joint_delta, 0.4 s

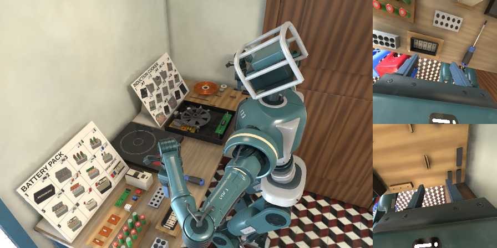R joints 86 99 -95 90 -90 85 -12, 293 -603 889, -8 0 -100, 5 -100 -1, 53. L joints 61 81 -52 134 -87 99 52, 312 312 970, 0 -1 -100, 1 -100 1, 80. Torso joints 372. Base. Camera -57 912 1856, 34 -69 -64, -91 -41 -4

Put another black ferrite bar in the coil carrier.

R482503444438512431457500 L499500501500499500500500
